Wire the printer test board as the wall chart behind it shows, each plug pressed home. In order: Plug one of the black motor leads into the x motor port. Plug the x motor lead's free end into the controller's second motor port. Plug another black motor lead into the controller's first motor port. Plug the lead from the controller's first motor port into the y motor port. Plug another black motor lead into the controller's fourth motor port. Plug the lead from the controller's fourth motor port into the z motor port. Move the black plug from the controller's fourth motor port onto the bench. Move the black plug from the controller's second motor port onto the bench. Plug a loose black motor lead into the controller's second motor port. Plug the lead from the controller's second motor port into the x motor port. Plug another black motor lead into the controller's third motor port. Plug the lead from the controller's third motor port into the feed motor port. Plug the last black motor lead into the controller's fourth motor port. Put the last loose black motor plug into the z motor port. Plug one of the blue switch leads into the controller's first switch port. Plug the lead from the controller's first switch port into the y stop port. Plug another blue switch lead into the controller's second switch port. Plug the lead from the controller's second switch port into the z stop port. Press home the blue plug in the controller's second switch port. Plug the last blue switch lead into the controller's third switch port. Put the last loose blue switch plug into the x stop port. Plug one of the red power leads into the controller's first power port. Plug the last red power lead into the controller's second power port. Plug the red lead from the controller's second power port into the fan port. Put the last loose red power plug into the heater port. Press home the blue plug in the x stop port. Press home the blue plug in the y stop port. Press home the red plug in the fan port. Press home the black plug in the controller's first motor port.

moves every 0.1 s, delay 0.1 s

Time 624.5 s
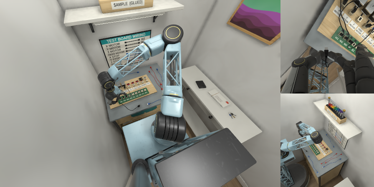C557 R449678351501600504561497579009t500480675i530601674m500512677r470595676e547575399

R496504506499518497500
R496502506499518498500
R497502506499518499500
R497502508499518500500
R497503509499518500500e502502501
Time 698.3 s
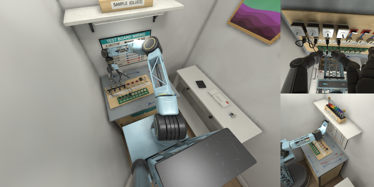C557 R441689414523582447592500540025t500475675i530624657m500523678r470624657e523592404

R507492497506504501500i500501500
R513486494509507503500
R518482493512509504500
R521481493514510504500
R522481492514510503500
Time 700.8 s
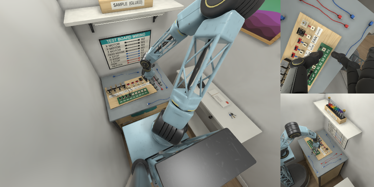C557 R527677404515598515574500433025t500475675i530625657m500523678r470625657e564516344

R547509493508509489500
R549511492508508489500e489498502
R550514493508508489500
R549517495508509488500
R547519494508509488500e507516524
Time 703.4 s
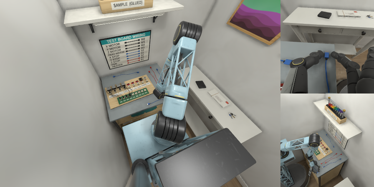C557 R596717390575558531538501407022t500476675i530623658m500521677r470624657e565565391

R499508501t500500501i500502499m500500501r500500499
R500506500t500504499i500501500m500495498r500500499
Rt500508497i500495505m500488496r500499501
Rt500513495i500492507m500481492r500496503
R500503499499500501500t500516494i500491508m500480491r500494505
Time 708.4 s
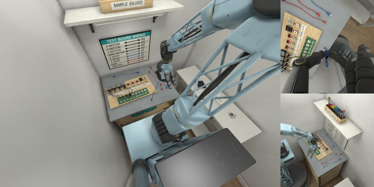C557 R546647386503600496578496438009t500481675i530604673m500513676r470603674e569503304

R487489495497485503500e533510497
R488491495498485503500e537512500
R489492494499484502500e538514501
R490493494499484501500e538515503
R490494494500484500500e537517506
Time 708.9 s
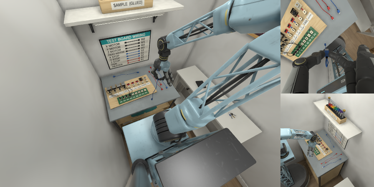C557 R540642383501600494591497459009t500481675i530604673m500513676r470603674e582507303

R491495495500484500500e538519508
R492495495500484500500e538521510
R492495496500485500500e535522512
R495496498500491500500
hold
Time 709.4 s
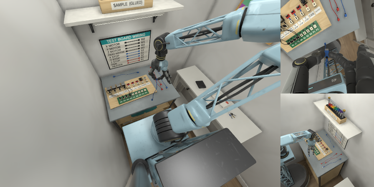C557 R535640381503600495599497486009t500481675i530604673m500513676r470603674e601517307

R499500500t500512495m500479490
Rt500507498m500487495
Rt500505499m500491497
R500499500500498500500m500490496
R497498498500493500500
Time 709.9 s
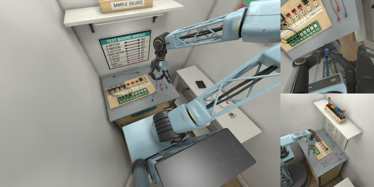C557 R535639381503600495599497487010t500480676i530604673m500514676r470603674e603518308

R494496497500488500500
R493495496500485500500
R493495496500484500500t500508497m500488495
R493496496500484500500t500510496m500485493
R493497496500484501500t500511496m500483492
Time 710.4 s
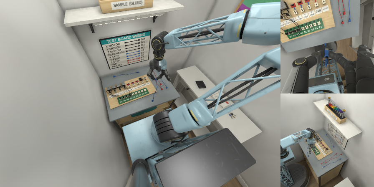C557 R532637380504600496599496510010t500480676i530604673m500513676r470603674e607521310

R493497496500484501500t500513495m500480491
R494497496500484500500t500514494m500478489e507508506
R494497497500484500500t500515494m500477489
R494498496499485500500
R495498496500485500500
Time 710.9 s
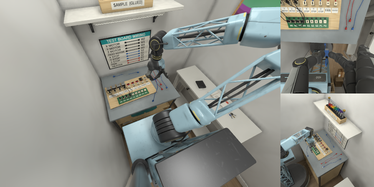C557 R529635377504600498591497541009t500481675i530604673m500513676r470603674e614527314

R495499497500484500500
R494499496500484500500e508509508
R495499497500485501500
R496499497501485501500
R496500496501484502500
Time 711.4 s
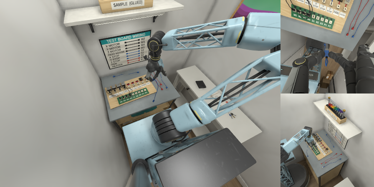C557 R527635376504600499578497562009t500481675i530605673m500513676r470603674e617531317

R495500496500484502500
R495500497500484502500e511513508
R496500497501484502500
R497500496501485502500
R497501496500485502500
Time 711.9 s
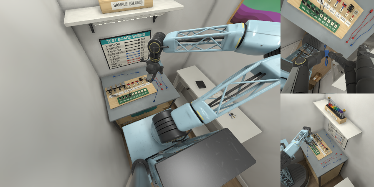C557 R524635374500600502557498582009t500481675i530605672m500513676r470603674e624539321

R496501498500484501500
R495501498501484501500
R496500496501485502500e509514507
R498500496500485502500
R498500496500484502500
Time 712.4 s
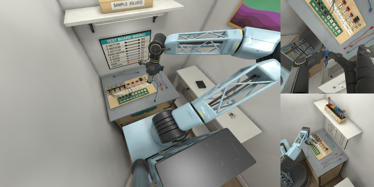C557 R522635372496600502529499596009t500481675i530605672m500513676r470603674e630549327

R497500497501484502500
R497500498501484501500
R497500498500485501500
R496500498500485502500
R497500498500486502500e506514506
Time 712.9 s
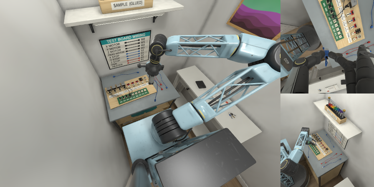C557 R521636371493600502501498600009t500481675i530605672m500513676r470603674e635559332

R499500498501488501500
R498499499501492500500
R499499499500495500500
R500500499500497501500t500510496m500484493
Rt500505498m500491496
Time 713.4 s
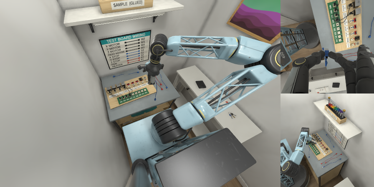C557 R520635370491600502487497599009t500481675i530605672m500513676r470603674e636562333

R500500499500500500500
hold
hold
hold
hold
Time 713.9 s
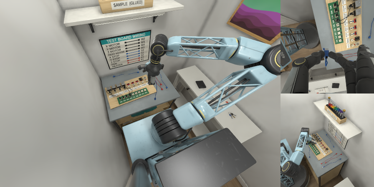C557 R520635370491600502487497599010t500480675i530605672m500513676r470603674e636562333

hold
hold
hold
hold
hold
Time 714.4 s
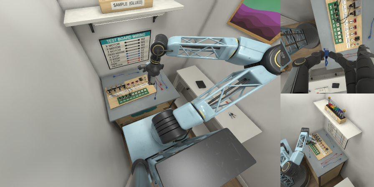C557 R520635370491600502487497599010t500480675i530605672m500513676r470603674e636562333

hold
hold
hold
hold
hold
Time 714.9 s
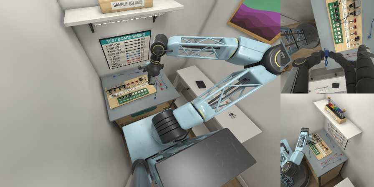C557 R520635370491600502487497599010t500480675i530605672m500513676r470603674e636562333

hold
hold
hold
hold
hold
hold
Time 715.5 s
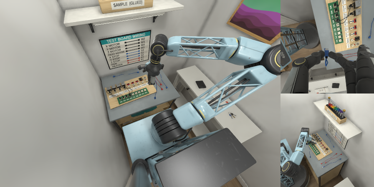C557 R520635370491600502487497599010t500480675i530605672m500513676r470603674e636562333

hold
hold
hold
hold
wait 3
R494507499
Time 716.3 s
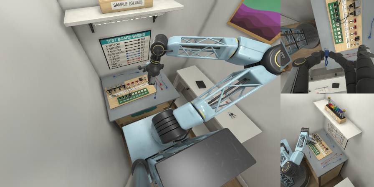C557 R520635370491600502487497599010t500480675i530605672m500513676r470603674e636562333

R486514497500501501500
R477522494500502502500
R471525490499503503500t500508498m500488495
R465524487499503504500t500510497i500503498m500485494
R460521486500503505500t500511496m500483492
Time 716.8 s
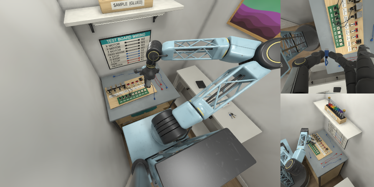C557 R512643368489599501490498599010t500480676i530605672m500513676r470603674e631561341

R458516484500501505500t500513495m500480491e471489528
R458511482500501504500t500514494m500478489
R458510483500501504500t500515494m500477489
R459513484
R460516485500502502500
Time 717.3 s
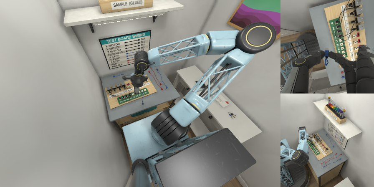C557 R490651360483599501493498600009t500481675i530605672m500513676r470603674e614554356

R460519485500503502500
R463521486500505501500
R467524487500507500500
R471525490500508500500
R473527492500509499500
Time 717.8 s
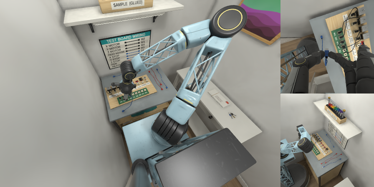C557 R471662353483598502500498600009t500481675i530605672m500513676r470603674e587546369

R476527495500510499500e448498520
R481522498500512498500e459502517
R488515502500514498500
R494509505500516498500
R495506506499516498500
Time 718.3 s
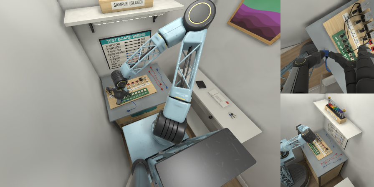C557 R461674351487599504520498598009t500481675i530605672m500513676r470603674e563544377

R495506506499516498500
R496505505499515497500
R497504504499515497500
R497504504499516497500
R497503504499516497500
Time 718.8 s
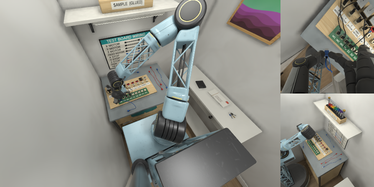C557 R458677354493600505549499587009t500481675i530605672m500513676r470603674e552541378

R497502504499515497500
R496501504499515498500
R497502504498516498500
R497502505498516498500
R496502506499516498500e491501503
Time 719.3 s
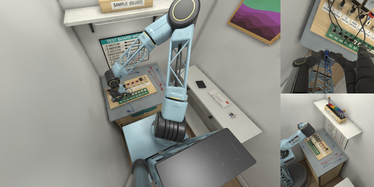C557 R456679356499600504572498570009t500481675i530605672m500513676r470603674e546540378

R496501506499516498500
R496501506499515499500
R498501504500510500500
hold
R500499500500500500500t500513495m500480490
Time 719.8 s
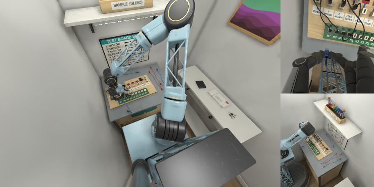C557 R455680358502600502586497551009t500481675i530605672m500513676r470603674e544541378

Rt500508497i500502499m500487494
Rt500505498m500491496
R500500500500501500500
R500500503500506500500t500506498
R499501507499512500500
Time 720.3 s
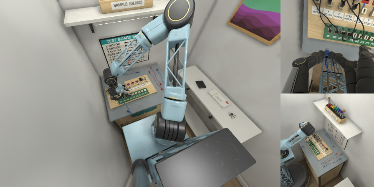C557 R455679358502600502586497550010t500480676i530607671m500513676r470603674e544540378

R499501510499515500500t500507498i500501499m500489496
R500501510499516499500t500509497m500487494
R501501509499516499500t500511496i500499500m500484493
R500500509499516500500t500512496i500497502m500482492
R501501510499516500500t500514494i500495503m500480490
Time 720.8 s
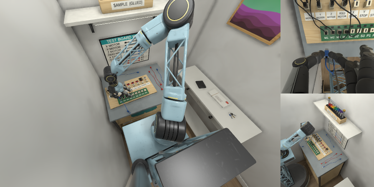C557 R455680363503600500596497528009t500480676i530607671m500513676r470603674e543540377

R501501510499516500500t500515494m500478489
R501501509499516500500i500498501
R502500509500516500500i500499500
R503501509499516499500i500499500
R503501509499516500500i500498501
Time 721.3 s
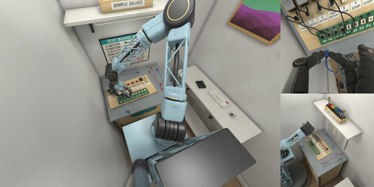C557 R455680368502600497600498499009t500481675i530602673m500513676r470603674e544539376

R504501509498515500500i500496502
R505500509498515501500
R505499510498516501500
R505499511497516501500
R506499511497516502500i500498501
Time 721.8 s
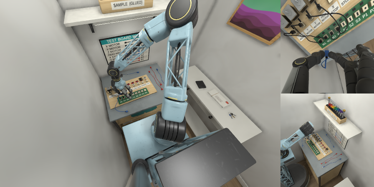C557 R457681372501600493596497470009t500481675i530598675m500513676r470603674e546538375

R507500512497515502500
R508500511497515501500
R509500510497516501500
R510500510498516501500
R512500510498515502500
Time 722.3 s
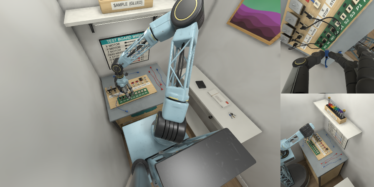C557 R461681378496599488583497445009t500481675i530596676m500513676r470603674e553538375

R513501510497515503500
R515501509495515504500
R518502510495514506500
R521503511495513507500
R522503511494513508500
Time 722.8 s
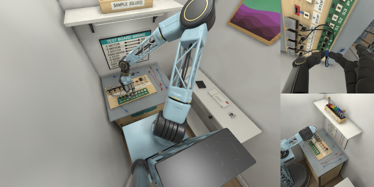C557 R469681383484597484564498423009t500481675i530596676m500513676r470603674e568540373

R522503510494512508500t500511496i500499500m500484493
R521503509495511507500t500505498m500491496r500504497
R519503508495510506500i500499500
R514503506496507505500i500499500r500505497
R511503505498505503500t500506498
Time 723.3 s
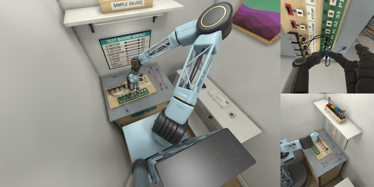C557 R479683388469593479547496412010t500480676i530595676m500513676r470601674e587547371

R505501502499503501500
R501500500
hold
hold
hold
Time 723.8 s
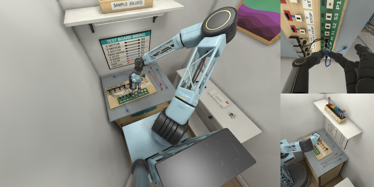C557 R481683389467592479544496410010t500480676i530594676m500513676r470607671e589548370

hold
R499499500500497500500
R498499500500494501500
R497499500500490501500
R496499501500487501500
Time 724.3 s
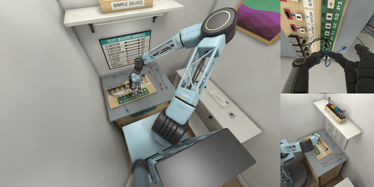C557 R480683389467592478548496412010t500480676i530594676m500513676r470607671e589549371

R495498501500485501500t500507498m500490496
R494498501499485502500t500509497m500487495
R494498501499485502500t500511496m500485493
R495498500500485501500t500512495m500482492
R494499500500485501500t500514495m500480491
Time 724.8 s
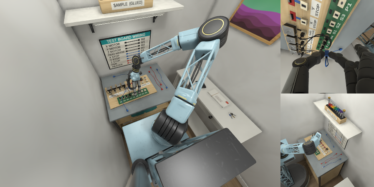C557 R478682389471591469569497427009t500480676i530594676m500513676r470607671e591558377

R494499500500485501500t500515494m500478489
R494500500500485501500
R494500500500485501500
R494500499500485501500
R494500501500485500500
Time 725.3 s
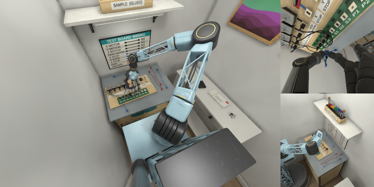C557 R475682389479590463586499449009t500481675i530594676m500513676r470607671e588566384

R494501501500485500500
R493501500501485500500
R494500500501485499500
R494499500501485499500
R493500501500485500500
